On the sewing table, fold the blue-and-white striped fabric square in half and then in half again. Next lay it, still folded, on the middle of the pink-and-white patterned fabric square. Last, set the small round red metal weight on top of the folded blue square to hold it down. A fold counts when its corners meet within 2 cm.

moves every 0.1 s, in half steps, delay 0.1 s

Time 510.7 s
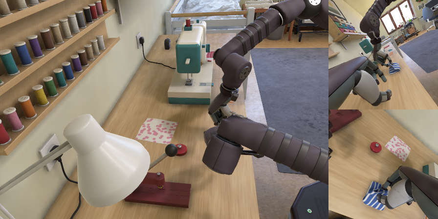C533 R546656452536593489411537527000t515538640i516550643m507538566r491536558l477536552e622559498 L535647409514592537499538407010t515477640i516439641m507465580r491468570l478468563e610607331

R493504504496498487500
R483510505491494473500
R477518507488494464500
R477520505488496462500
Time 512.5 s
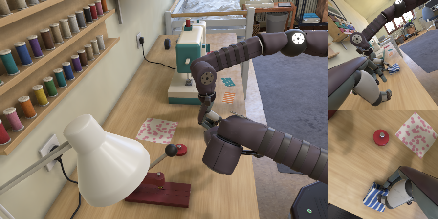C533 R543661452567572481431570519000t515537640i515551643m507537567r491536559l477535553e611588488 L535647409514592537499538407010t515477640i516439641m507465580r491468570l478468563e610607331

R501490502t500488500i500508498m499498511l500497507
R491492505501500504500t500491500i499508500r500499506l500498505
R483496505502500508500t500497500i500503500m500501504r500500502
R477496505505500517500l500500501
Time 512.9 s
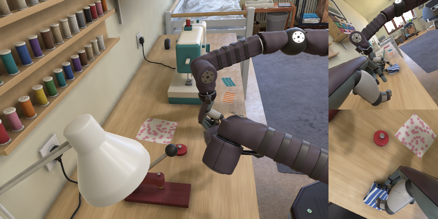C533 R542659453566573482430569519006t515525639i515559640m506534579r491532569l478531562e611588487 L535647409514592537499538407010t515477640i516439641m507465580r491468570l478468563e610607331

R472494505507500527500i500499500
R475484506510500537500
R479474507513500546500e522416543
R490456503516500556500
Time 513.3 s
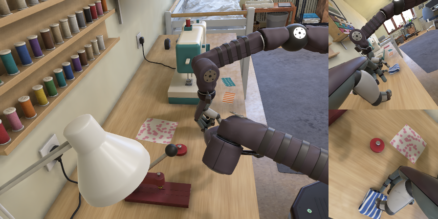C533 R536659454553583485420555522006t515525639i515559640m507535580r491532570l478531562e613579492 L535647409514592537499538407010t515477640i516439641m507465580r491468570l478468563e610607331

R504440501518500562500
R533434511518500563500
R556436524515498560500
R557456526510498545500
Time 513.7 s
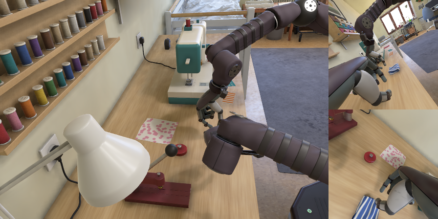C533 R536650455520598495406520527006t515525639i515558640m507535580r491532570l478531562e625554498 L535647409514592537499538407010t515477640i516439641m507465580r491468570l478468563e610607331

R537476516
hold
hold
hold
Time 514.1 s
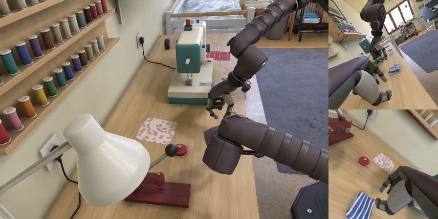C533 R540646458505600499404505526006t515525639i515558640m507535580r491532570l478531562e630546499 L535647409514592537499538407010t515477640i516439641m507465580r491468570l478468563e609607331

R517494507502498506500t500496500i500504500
R530490516502496512500t500486500i500514500
R546484527503492522500
R558482536505490528500 L503496503
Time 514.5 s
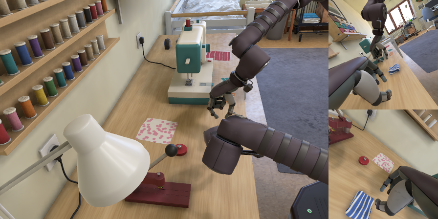C533 R543645460500600499403500525019t515517639i515567640m507535580r491532570l478531562e635541499 L535647409514592537499538407010t515477640i516439641m507465580r491468570l478468563e610607331

R567484539504488532500 L506494519496502501500
R572488542505486534500 L511494541490504501500
R575494543505486534500 L516494568484508501500
R573502546505486536500 L519494586479510500500
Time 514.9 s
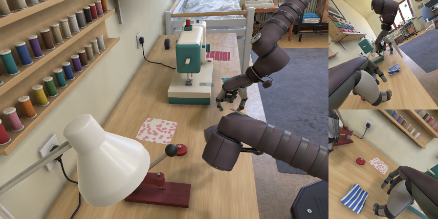C533 R553643467481598501403481517027t515512639i515572640m507535580r491532570l478531562e646530499 L536646413515593534498535406010t515477640i516439641m507465580r491468570l478468563e608604333

R573508544505486536500 L522500600477512501500
R570516543506486538500 L524508608475512502500e461476567
R567520539505486536500 L527516611475512502500
R564524536503486537500 L527524611475512502500
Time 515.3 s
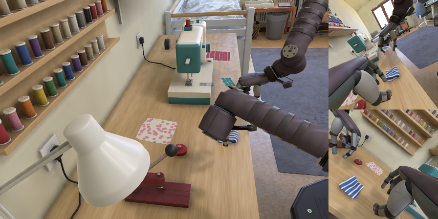C533 R565645475460592503409460508027t515512639i515572640m507535580r491532570l478531562e650529505 L540647430517597519491521403010t515477640i516439641m507465580r491468570l478468563e601599345

R557524532502488533500 L525530603477510501500
R548522527502490527500 L522532594479510500500
R530514516501494516500 L518528576484508501500e474500576
R515508508 L515526560485506500500e481506565
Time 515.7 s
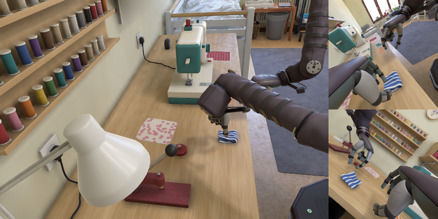C533 R574648480445583500417445501027t515512639i515572640m507535580r491532570l478531562e647533510 L544653447518598505484508402010t515477640i516439641m507465580r491468570l478468563e595597359

L512528536492504501500
L505532517
L503532503
L502530499
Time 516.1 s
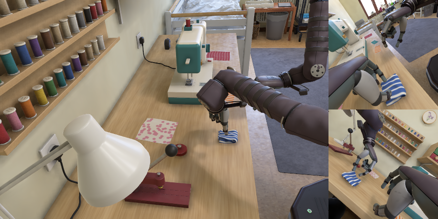C533 R574649480443582500418443500027t515512639i515572640m507535580r491532570l478531562e647534510 L545658453518598499482503402010t515477640i516439641m507465580r491468570l478468563e594599364

L502526499
L502522499
L502516499
L502510499
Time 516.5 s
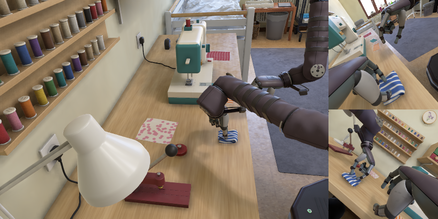C533 R574649481443582500418443501027t515512639i515572640m507535580r491532570l478531562e647534510 L545663453518598499482503402010t515477640i516439641m507465580r491468570l478468563e594601364

L506504498
L512502498
L525502494t500501500
L537502492
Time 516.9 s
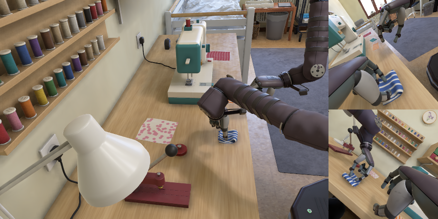C533 R574649480443582500418443500027t515512639i515572640m507535580r491532570l478531562e647534510 L546664453517598500482503402010t515477640i516439641m507465580r491468570l478468563e594601363

L547502489e510498459
L553502489e511498456
L557502488e513496456
L558502490e514498460
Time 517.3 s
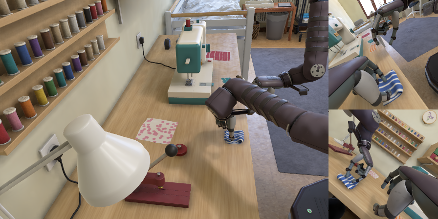C533 R574649480443582500418443500027t515512639i515572640m507535580r491532570l478531562e647534510 L554664451517599499482503402010t515477639i516439641m507465580r491468570l478468563e596599356

L549502490
L541502491
L525502494
hold
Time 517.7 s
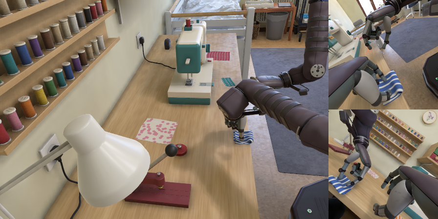C533 R574649481443582500418443500027t515512639i515572640m507535580r491532570l478531562e646534510 L561664450517599499482503402010t515477639i516439641m507465580r491468570l478468563e598598350

hold
hold
L504502499t501502500
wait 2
R502496499
hold
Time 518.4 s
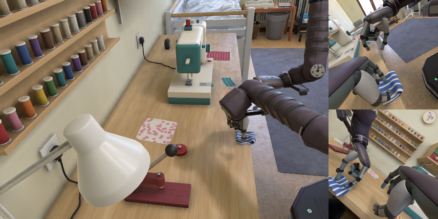C533 R574649481443582500418443501027t515512639i515572640m507535580r491532570l478531562e646534510 L562664449517598499482503402011t515478639i516439641m507465580r491468570l478468563e598598350

hold
Lt501501501
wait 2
R506500487501502504500t500497500i500503500 L502490499
R511502475502504506500 L497478499
R515506462501506508500 L487456492
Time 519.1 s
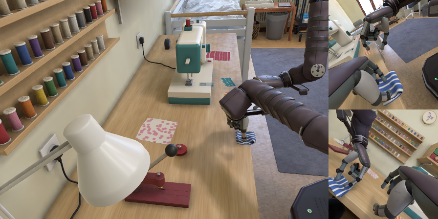C533 R575649479442582501418442501029t515510639i515574640m507535580r491532570l478531562e645535509 L562663449518598499482503402011t516478640i516439641m507465580r491468570l478468563e598598350

R514508453501508510500 L474442479501498502500t499499500
R514514445502510512500 L463436455504488505500
R513518441502510514500 L456438428509476508500e529478438
R512522439502510514500 L449442407512466511500
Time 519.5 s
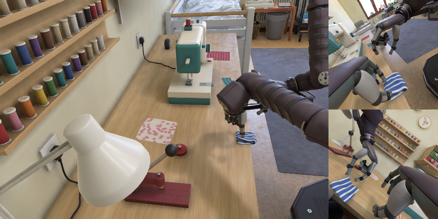C533 R577650471437578504422437504031t515509639i515575640m507535580r491532570l478531562e635541503 L557654445516599501486504401011t515478640i516439641m507465580r491468570l478468563e601593345

R508524441502510514500 L447444399514462512500
R506528441500510515500 L446450396512460513500
R502530441500510515500 L446456396512460513500e560484420
R500532441500510515500 L446464396512460513500
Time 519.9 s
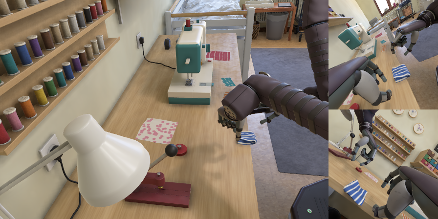C533 R577655461432572509428431508031t515509639i515575640m507535580r491532570l478531562e624553492 L547645428507599512508511401011t515478640i516439641m507465580r491468570l478468563e611588330

R499534444502510514500 L447472399514460512500
R496534449502510514500 L451478405512462513500
R494532454502510512500 L456484415512466511500
R490528463501508510500e475558460 L463488430509472510500e537502465
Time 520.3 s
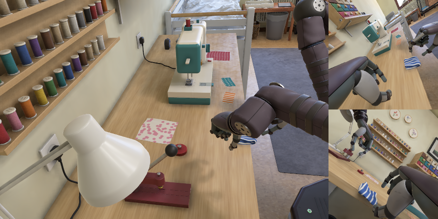C533 R576660452426566514435425512031t515509639i515575640m507535580r491532570l478531562e616566481 L537640410496598520530521407011t515478640i516439641m507465580r491468570l478468563e621586319

R491522471501506508500e483546472 L472492446509478508500
R493512483 L483496468
hold
hold
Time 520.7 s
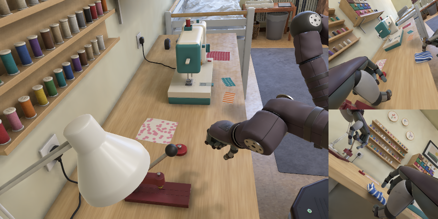C533 R575664447424563517438422514031t515509639i515575640m507535580r491532570l478531562e614572477 L532639402489597524540526412011t515478640i516439641m507465580r491468570l478468563e624588316

hold
R489500506
R475500508
R465498509t500504500i500496499m500500499r500500499l500500499
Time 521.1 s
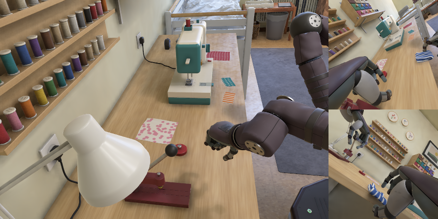C533 R573664447424563517439422514031t515509639i515575640m507535580r491532570l478531562e614572478 L532639401489596524540526412011t515478640i516439641m507465580r491468570l478468563e624588316

R463498510t500503500i500497500m499500500r500500501l500500501
R469498508t500502500r500500499l501500500
R479498507t500501500i500497501m500500501r500500501l500500501
Rt500502500
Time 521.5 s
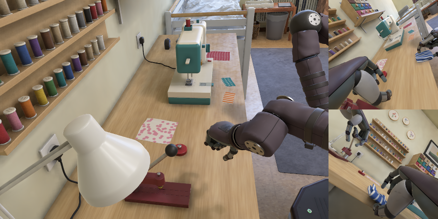C533 R567664448424563517438422514027t515512639i515572640m506535580r491532570l478532563e614571480 L532639401489597524540526412011t515478640i516439641m507465580r491468570l478468563e624588316

Rt500502500i500496500
R504496501t500503500i500496500
Rt500504500i500495500
R506496500i500496500
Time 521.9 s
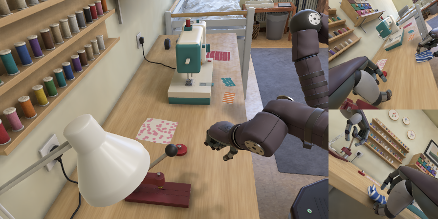C533 R567664448424563517438422514021t515515639i515566641m507535580r491532570l478532563e614571480 L532639402489597524540526412011t515478640i516439641m507465580r491468570l478468563e624588316

R506496500t500504500i500495500
R506496500t500504500i500496500
R504496501t500504500i500495500
R504496501t500504500i500496500
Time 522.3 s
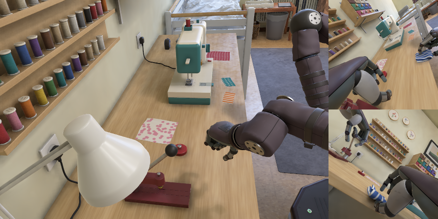C533 R567663448424563517438422514013t515520639i515561641m507535580r491532570l478532563e614570480 L532639401489597524540526412011t515478640i516439641m507465580r491468570l478468563e624588316

R504496501t500504500i500495500
R506498500t500504500i500495500
R506500500t500504500i500495500
R506502500t500504500i500495500
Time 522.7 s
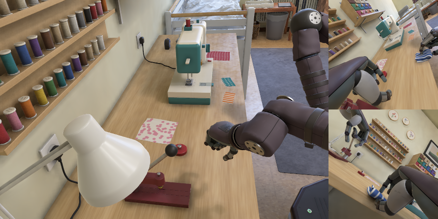C533 R568663448424563517438422514006t516524639i515555641m507535580r491532570l478532563e614570480 L532639401489597524540526412011t515478640i516439641m507465580r491468570l478468563e624588316

R506502500t499504500i499495500
Rt499504500i499494500
R504500501t500504500i500494500
Rt500504500i501494499
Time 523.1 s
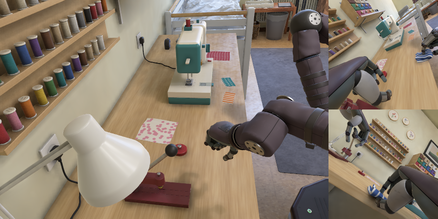C533 R568664448424563517438422514000t515529640i515548641m507535580r491532570l478532563e614571479 L532639401489597524540526412011t515478640i516439641m507465580r491468570l478468563e624588316

Rt500505500i501494499
Rt500505500i501495500
Rt500505500i500495500
Rt500507499
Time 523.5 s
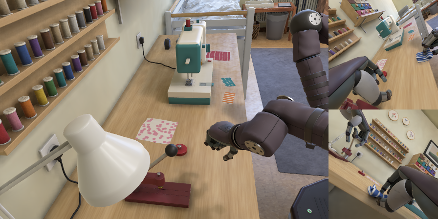C533 R569664448424563517438422514000t515531641i515546643m507535580r491532570l478532563e614571479 L532639401489597524540526412011t515478640i516439641m507465580r491468570l478468563e624588316

Rt500505499i500494498
Rt501509497i502490495m500500498r500500498l500500498
Rt501511497i502488495m500500496r500500496l500500497
R503492501t501513496i502486493
R504480501m500500496r500500496l500501497
R504466499m500500496r500501496l500501497
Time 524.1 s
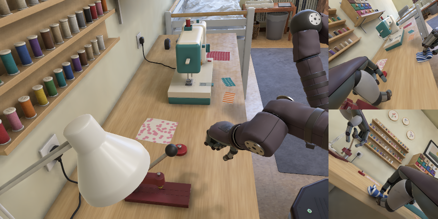C533 R569663448424563517438422514000t515531640i515545642m507535577r491532567l478532560e615570479 L532639401489597524540526412011t515478640i516439641m507465580r491468570l478468563e624588316

R504454499m500500496l500501497
R496444501499500498500m500500496r500501497l500501497
R487436504m500500496r500501497l500501497
R473432509499500496500m500500496r500501497l500501497e533438538
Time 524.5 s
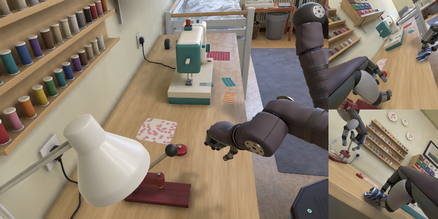C533 R568655448424563516438423514000t515531640i515545642m507536572r491534562l478533556e618561482 L532639401489596524540526412011t515478640i516439641m507465580r491468570l478468563e624588316

R464436512498500494500m500500496r500501497l500501497
R460448513498500494500m500501496r500501497
R463464514498500494500r500501498l500501498
R475478508m500501498r500502499l499501499
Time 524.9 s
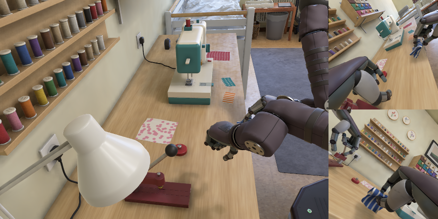C533 R562645449427566516436425514000t515531640i515545642m507537567r491535558l477534553e624552488 L532639402489596524540526412011t515478640i516439641m507465580r491468570l478468563e624588316

hold
R497496503
hold
hold
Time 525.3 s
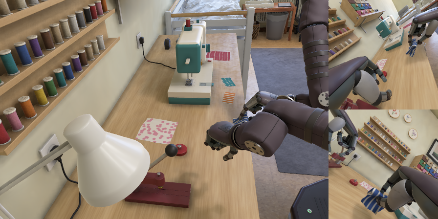C533 R559644450427567516435426514000t515531640i515545642m507537566r491537558l477535552e625551489 L532639401489596524540526412011t515478640i516439641m507465580r491468570l478468563e624588316

R503498501
hold
hold
hold
R483498507
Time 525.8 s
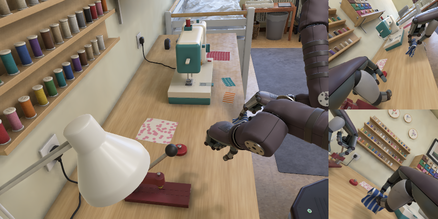C533 R559644450427567516435426514000t515531640i515545642m507537566r491537558l477535552e625551489 L532639401489597524540526412011t515478640i516439641m507465580r491468570l478468563e624588316

R461496515
R431494522501500502500
R412492528501500504500
R395492534501500504500e490520520
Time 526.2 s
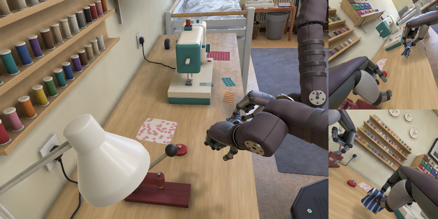C533 R549643453427566516435425514000t515531640i515545642m507537566r491537558l477535552e624552491 L532639401489597524540526412011t515478640i516439641m507465580r491468570l478468563e624588316

R384494537501500504500
R378496539501500504500
R376498540
R378498539499498504500
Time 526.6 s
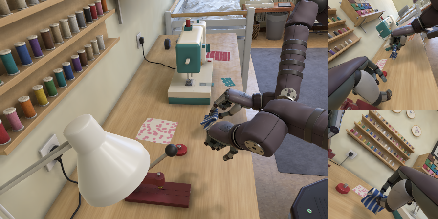C533 R528643459426565517437424514000t515531640i515545642m507537566r491537558l477535552e622556493 L532639402489596524540526412011t515478640i516439641m507465580r491468570l478468563e624587316

R378502539500498506500
R379504541
R378508539500500506500e469570495
R378510539e470574491
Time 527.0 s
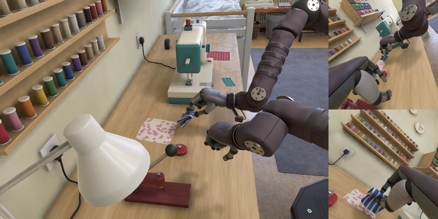C533 R506643466424563517439422513000t515531640i515545642m507537566r491537558l477535552e617565493 L532639401489597524540526412011t515478640i516439641m507465580r491468570l478468563e624587316

R378514539501500504500e468586485
R376516540502500506500
R377518537
R389518533500498506500
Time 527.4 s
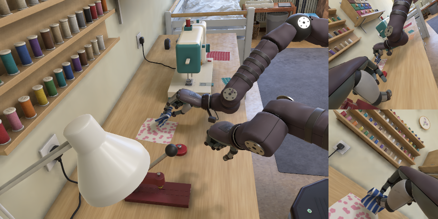C533 R483647472423561518441421513000t515531640i515546642m507537566r491537558l477535552e612581489 L532639401489597524540526412011t515478640i516439641m507465580r491468570l478468563e624588316

R406514528
R432512524
R453510517499500504500
R474516510
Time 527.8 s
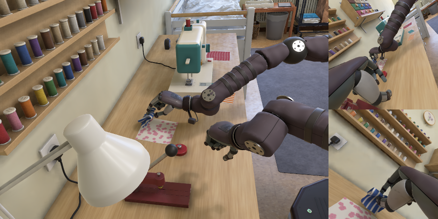C533 R469649477422560517442420513000t515531640i515546642m507537566r491537558l477535552e609598481 L532639401489597524540526412011t515478640i516439641m507465580r491468570l478468563e624587316

R490524503502500506500
R507526496
R516524491
R524518488499500498500
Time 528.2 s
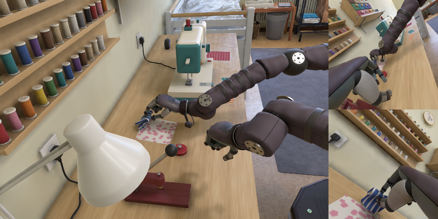C533 R468653476420558518444418512000t515531640i515546642m507537566r491537558l477535552e610604478 L532639401489597524540526412011t515478640i516439641m507465580r491468570l478468563e624587316

R525514488498500494500
hold
R511502496499500496500
hold
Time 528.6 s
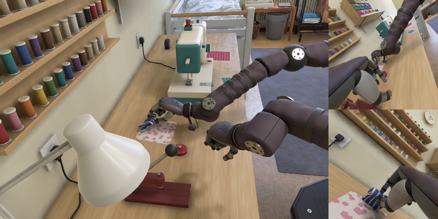C533 R471656475422560517442420512000t515531640i515546642m507537566r491537558l477535552e609600480 L532639401489596524540526412011t515478640i516439641m507465580r491468570l478468563e624588316

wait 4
R503496503
hold
hold
hold
